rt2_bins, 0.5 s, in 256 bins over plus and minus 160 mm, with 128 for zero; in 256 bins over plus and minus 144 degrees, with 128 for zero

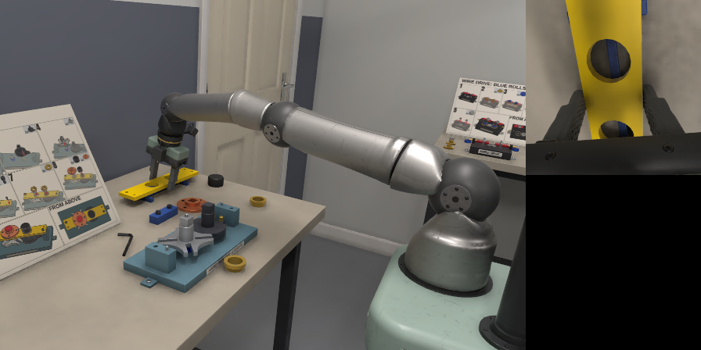R 805 -169 888, 20 -1 -98, -98 7 -20, 56. Camera 52 833 1360, 38 -86 -33, -90 -43 8

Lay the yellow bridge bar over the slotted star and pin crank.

0 122 129 148 128 128 128 148
